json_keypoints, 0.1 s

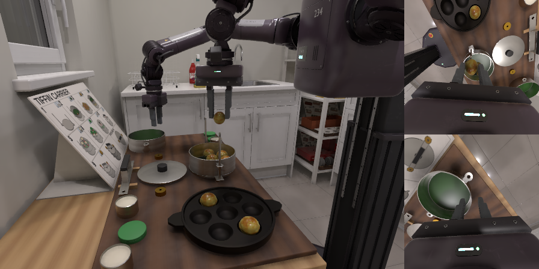R 625 -270 874, 0 0 -100, -43 -90 0, 30. L 386 76 985, 0 1 -100, 97 -25 -1, 31. Base. Camera 428 645 1115, 1 -95 -31, -100 0 -2
{"right": {"points": [625.4, -269.7, 993.7, 635.8, -247.0, 873.7, 614.4, -292.2, 873.7]}, "left": {"points": [386.3, 74.7, 1105.3, 410.4, 69.4, 985.2, 361.3, 82.0, 985.4]}, "base": [0.0, 0.0, 0.000]}

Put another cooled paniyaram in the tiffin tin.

{"right": {"points": [625.3, -269.3, 993.9, 635.8, -246.6, 873.9, 614.4, -291.8, 873.9]}, "left": {"points": [389.9, 49.2, 1083.8, 414.3, 47.9, 963.8, 365.3, 50.7, 963.8]}, "base": [-0.1, 0.1, 0.000]}
